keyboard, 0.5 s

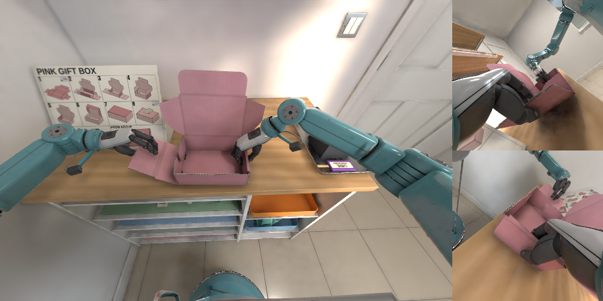R 71 420 333, 0 100 0, -100 0 0, 4, tips 16 44 123, 22 62 125, 5 63 123. L -237 363 326, 66 75 12, -73 67 -14, 17, tips 15 -20 124, 21 -52 125, 4 -51 125. Base. Camera 452, 0 74 67, 100 0 0

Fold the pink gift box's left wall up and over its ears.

R> x4 thumb 0 1 -1 index 0 3 1 L> d56 r27 w2 k2 e6 j17 x17 thumb 4 -33 -13 index -3 22 -10 middle 0 15 -6
